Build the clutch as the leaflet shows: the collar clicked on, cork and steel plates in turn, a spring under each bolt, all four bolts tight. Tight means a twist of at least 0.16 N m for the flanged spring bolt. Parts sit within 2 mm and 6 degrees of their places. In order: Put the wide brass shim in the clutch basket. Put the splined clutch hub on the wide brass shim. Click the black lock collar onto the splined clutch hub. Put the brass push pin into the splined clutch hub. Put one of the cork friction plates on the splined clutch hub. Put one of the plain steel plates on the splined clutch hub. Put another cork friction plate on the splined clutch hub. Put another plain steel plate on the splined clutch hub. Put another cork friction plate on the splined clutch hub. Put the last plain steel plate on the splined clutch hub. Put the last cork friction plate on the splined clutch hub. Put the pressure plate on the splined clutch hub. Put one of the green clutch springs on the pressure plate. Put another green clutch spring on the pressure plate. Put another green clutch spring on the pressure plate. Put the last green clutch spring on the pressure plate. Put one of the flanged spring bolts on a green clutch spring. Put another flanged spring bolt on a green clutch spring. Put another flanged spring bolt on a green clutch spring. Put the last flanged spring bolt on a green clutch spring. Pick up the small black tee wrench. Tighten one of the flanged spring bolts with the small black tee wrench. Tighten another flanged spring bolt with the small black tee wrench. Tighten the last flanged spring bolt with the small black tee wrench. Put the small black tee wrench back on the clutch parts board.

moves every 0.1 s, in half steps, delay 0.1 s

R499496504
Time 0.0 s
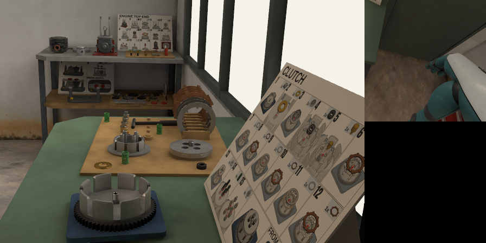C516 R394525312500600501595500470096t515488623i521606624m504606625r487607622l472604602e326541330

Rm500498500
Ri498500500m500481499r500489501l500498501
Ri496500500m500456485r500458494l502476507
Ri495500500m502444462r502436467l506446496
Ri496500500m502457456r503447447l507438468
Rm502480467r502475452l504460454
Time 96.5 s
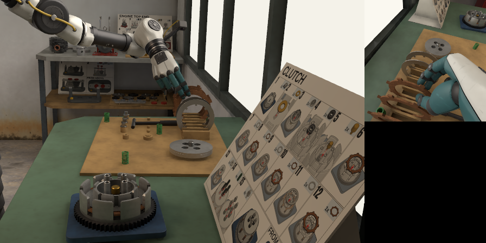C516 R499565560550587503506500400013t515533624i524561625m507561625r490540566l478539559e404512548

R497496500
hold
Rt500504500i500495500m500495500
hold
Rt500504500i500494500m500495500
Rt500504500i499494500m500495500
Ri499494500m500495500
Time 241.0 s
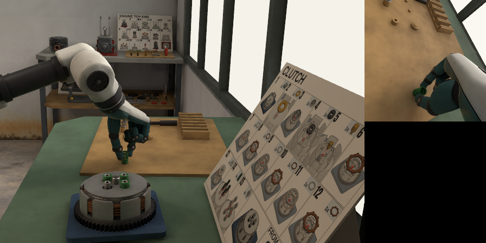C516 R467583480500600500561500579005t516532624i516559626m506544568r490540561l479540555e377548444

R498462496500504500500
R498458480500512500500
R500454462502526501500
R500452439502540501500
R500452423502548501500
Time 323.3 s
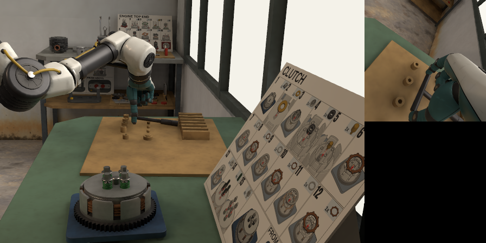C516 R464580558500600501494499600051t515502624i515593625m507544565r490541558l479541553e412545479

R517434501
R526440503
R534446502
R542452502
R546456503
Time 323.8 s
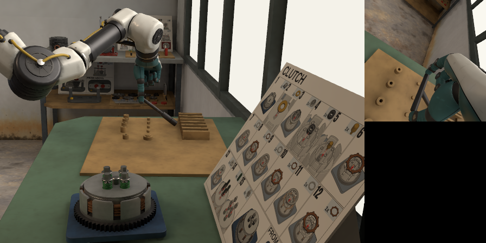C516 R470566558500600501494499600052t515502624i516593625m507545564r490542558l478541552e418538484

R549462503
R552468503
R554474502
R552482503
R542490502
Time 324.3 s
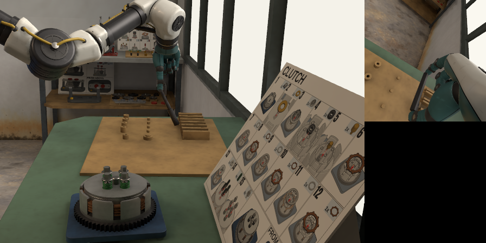C516 R484558559499600501494499600047t515506624i516589626m507545564r490542558l478541552e423528496

R532492502t500506500i499494500
R526492500t500506500i499494500
R488496498500500500500t500503500i499497499m500499510r501498508l501498507
Rt500503500i500495499
R482498496t500503500i500494500r500499507
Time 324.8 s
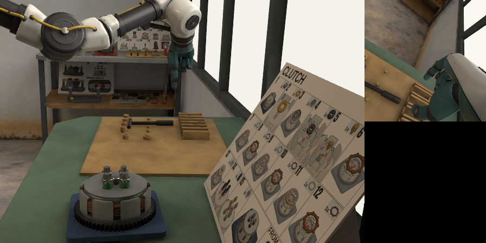C516 R489558559499600501494499600032t515514624i515580626m507544569r490540561l479539556e424525499

Ri500495500l500500502
Rt500504500i500495500
Rt500504500i500494500
Rt500504500
Rt500504500i500495500
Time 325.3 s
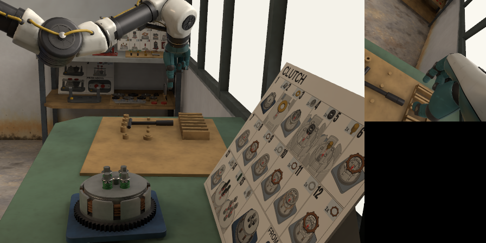C516 R489557559499600501494499600023t515519625i515571626m507544574r490540566l479539559e424525499

Rt500505500i500494500
Rt500505500i500494500
Rt500505500i500494500
Rt500505500i501494500
Rt500505500i501494500
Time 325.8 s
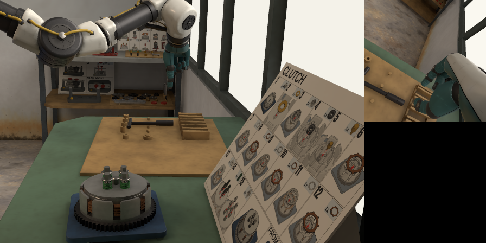C516 R489557559499600501494499600013t515526625i515563626m507544574r490540566l479539559e424525499

Rt500505500i501494500
Rt500505500i501494500
Rt500505500i501494500
Rt499505500i500494500
Rt500505500
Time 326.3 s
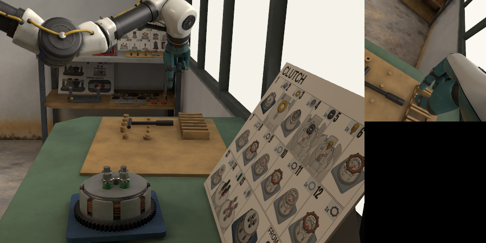C516 R489557559499600501494499600001t515533625i517555626m507544574r490540566l479539559e424525499

hold
R488506498t500490500i498518500
R473520499498500499500t500477500i498530501
R450534496t500466500i499539500
R430540495t500468500i500534499
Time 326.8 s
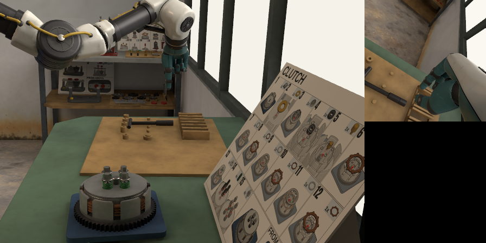C516 R486560559499600500494500600020t515523625i515571627m507544574r490540566l479539559e422530494

R414546493t500478499
R405550491i500509499
R412550492500498500500
R429548492
R455542495
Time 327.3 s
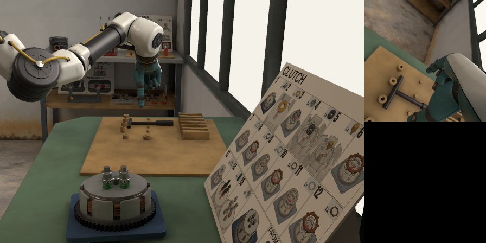C516 R465573557500600500494500600061t515495624i515598626m507544574r490540566l479539559e413544479

R478538495
R493526499
hold
hold
hold
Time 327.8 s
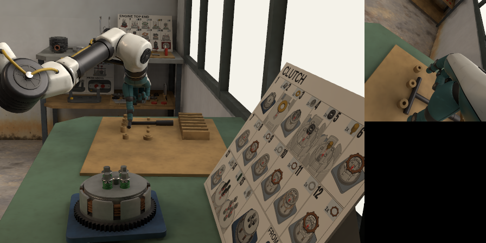C516 R461581557500600500493500600061t515495624i515598626m507544574r490540566l479539559e410546477

R497498498501500498500
R495508496503500500500
R495520493503502500500
R497522495503502500500
R497516498
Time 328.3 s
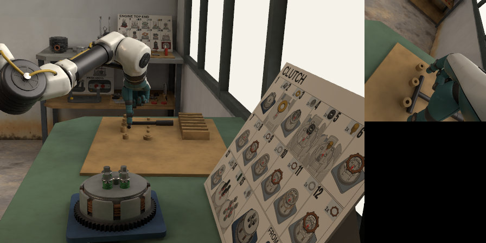C516 R460584556500600502494498600061t515495624i515598626m507544574r490540566l479539559e409547475

R497514500
R497512500
R497508500
hold
hold
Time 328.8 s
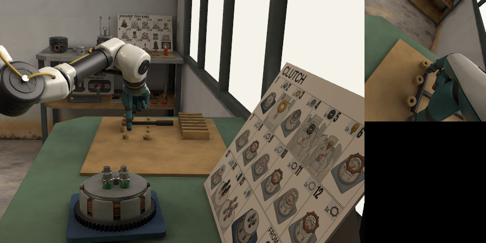C516 R460587556500600502494498600061t515495624i515598626m507544574r490540566l479539559e408548476

Rt500506500i500496500
hold
hold
R497498500t500508501i500497500
Rt500508501i500496500
hold
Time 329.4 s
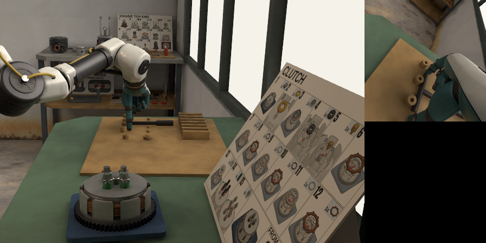C516 R460587556500600501494499600057t515497624i515593626m507544574r490540566l479539559e408548476

Ri500496500
Ri500501500
Rt500503501i499500500
Rt500508501i500496500m500500499r500500499l500500499
Rt500510501i500492500m500500497r500500497l500500497
Rl501500497
Rt500510501m500500497r500500497
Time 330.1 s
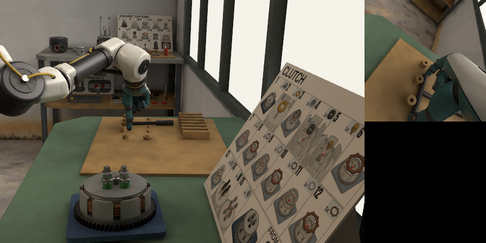C516 R460587556500600501494499600054t515498624i515590625m507544573r490540564l479539558e408548476

Rt500511501m500500497r500500497l501501498
Rm500500497l500500498
Rm500500497r500500497l500500498
Rm500500497r500501497l500500498
R499490502
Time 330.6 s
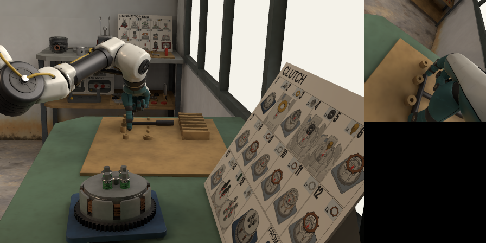C516 R460587556500600501494499600053t515498624i515590625m507544568r490540560l479539554e408548476

R499474502502498501500m500500497l500501498
R504454501
R510440500t500508501i500492501r500501499l500501499
R514434501
R520436501
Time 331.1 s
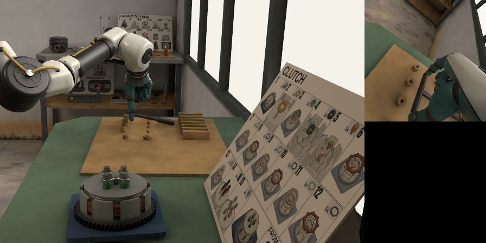C516 R463577556500600502493498600052t515500625i514591625m507544565r490541558l478541552e412544476

R527440501
R533444503
R539448503
R542454502
R549458503
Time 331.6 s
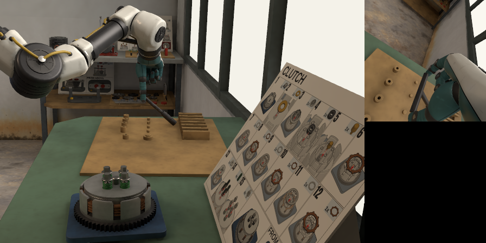C516 R472564557499600502493498600052t515500625i514591626m507544565r490542558l478541552e419537482

R552464503
R553472504
R553478504
R546484503
R537490501
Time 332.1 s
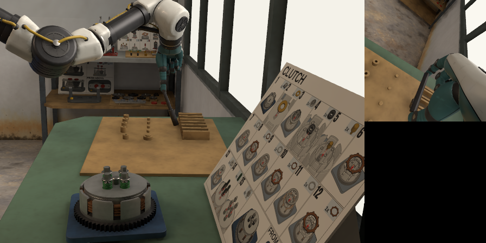C516 R486558558499600502493498600052t515500625i514591626m507544565r490542558l478541552e424528494

R530494501
R527494501
R523496500
R520498501
R513498500
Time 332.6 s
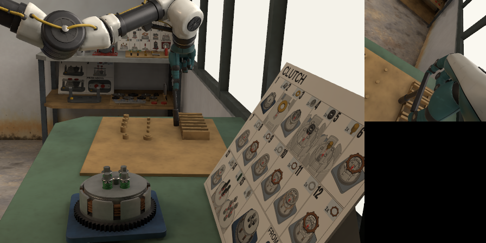C516 R494557558499600502493498600052t515500625i514591625m507544565r490542558l478541552e426520502

R503496500
hold
R496496499
hold
Rt500510500i502490500r500501500
Rt500515500i502484500
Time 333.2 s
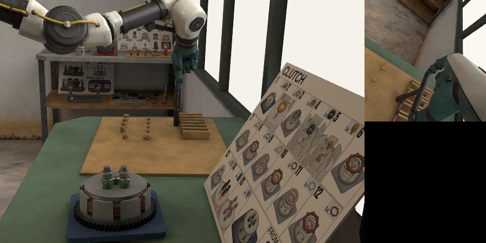C516 R495557559500600502493498600052t515500625i514591625m507544565r490542558l478541552e426518503

R496494499t500517500i502483500m500501499r500501499l500501499
Rt500518500i501483500
R496492499m500501498
R496484499r499501499
R496474499
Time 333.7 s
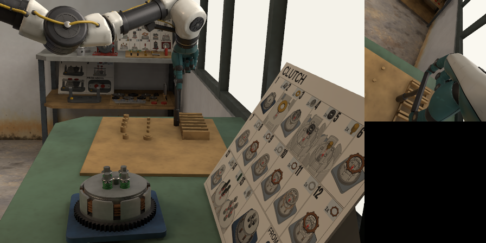C516 R495557559499600502493498600052t514501624i516590625m507545563r490543557l478542551e426518503

R497468498
R497470498t502517500
R494478498
hold
hold
